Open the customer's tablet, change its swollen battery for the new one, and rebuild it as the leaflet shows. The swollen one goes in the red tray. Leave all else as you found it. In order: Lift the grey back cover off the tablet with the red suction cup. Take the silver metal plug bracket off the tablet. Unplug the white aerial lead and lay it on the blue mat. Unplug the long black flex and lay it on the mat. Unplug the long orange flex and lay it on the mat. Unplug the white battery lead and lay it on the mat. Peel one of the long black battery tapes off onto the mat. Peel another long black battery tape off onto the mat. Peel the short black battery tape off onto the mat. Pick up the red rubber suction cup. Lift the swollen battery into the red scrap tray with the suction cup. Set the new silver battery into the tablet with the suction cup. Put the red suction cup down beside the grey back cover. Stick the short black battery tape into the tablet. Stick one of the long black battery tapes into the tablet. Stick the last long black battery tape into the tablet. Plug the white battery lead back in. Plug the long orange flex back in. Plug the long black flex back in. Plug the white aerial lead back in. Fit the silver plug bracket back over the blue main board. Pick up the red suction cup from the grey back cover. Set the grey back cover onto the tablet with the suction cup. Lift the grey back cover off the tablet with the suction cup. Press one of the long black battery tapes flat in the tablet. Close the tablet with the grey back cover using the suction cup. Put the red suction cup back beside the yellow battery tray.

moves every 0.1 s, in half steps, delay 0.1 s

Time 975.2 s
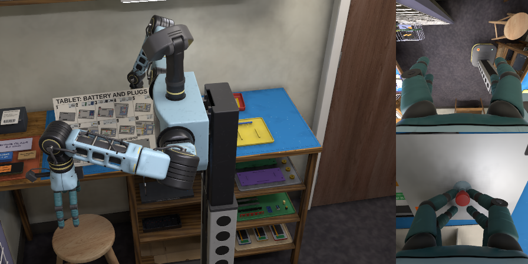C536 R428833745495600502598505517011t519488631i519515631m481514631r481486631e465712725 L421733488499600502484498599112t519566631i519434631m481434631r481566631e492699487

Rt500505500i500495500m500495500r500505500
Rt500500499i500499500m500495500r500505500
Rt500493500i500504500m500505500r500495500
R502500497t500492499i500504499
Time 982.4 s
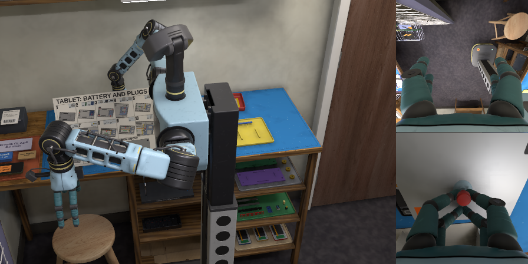C536 R409829744502600501598497521005t519492630i519513631m481506630r481496630e460719727 L421733488499600502484498599112t519566631i519434631m481434631r481566631e492699487

R487500497
R487500497501500498500
R487498497
R487500497
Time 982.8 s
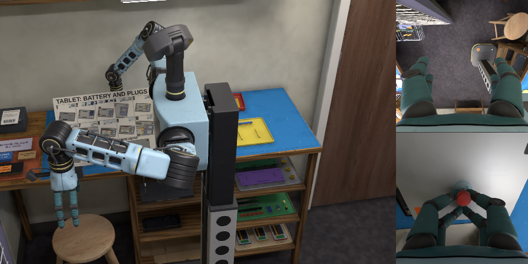C536 R407830744503600501598497521005t519492630i519513631m481506630r481496630e459721727 L421733488499600502484498599112t519566631i519434631m481434631r481566631e492699487

R485498496500498500500
R487500497
R487500497
R488500496
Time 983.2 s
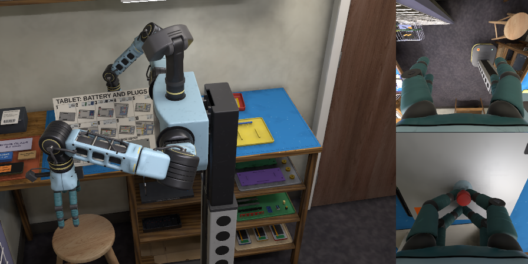C536 R404830744503600501597496522005t519492630i519513631m481506630r481496630e458723728 L421733488499600502484498599112t519566631i519434631m481434631r481566631e492699487

R488500496
R488500496
R487500497
R487500497
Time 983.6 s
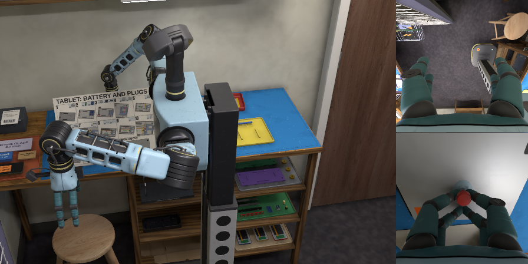C536 R401830743503600501597496522005t519492630i519513631m481506630r481496630e458725728 L421733488499600502484498599112t519566631i519434631m481434631r481566631e492699487

R487500497
R488500496
R488500496
R488500496
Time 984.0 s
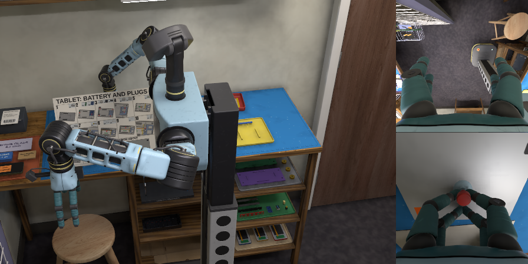C536 R399831743503600501597496522005t519492630i519513631m481506630r481496630e457727728 L421733488499600502484498599112t519566631i519434631m481434631r481566631e492699487

R487500497
R488500496
R492500497
hold
